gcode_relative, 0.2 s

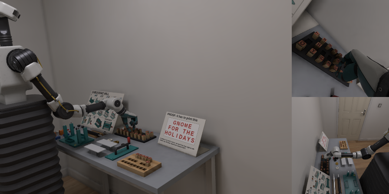R 569 -294 64, 0 -17 -99, 100 4 0, 10, tips 15 29 125, 16 64 125, 6 44 75, -10 40 66, -21 39 59. Base. Camera -437 -1559 595, 66 72 -20, 72 -68 -8

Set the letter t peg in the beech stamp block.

G91 G1 X8.8 Y19.5 Z6.8 A1.3 B-0.1 C0.0 S9.9
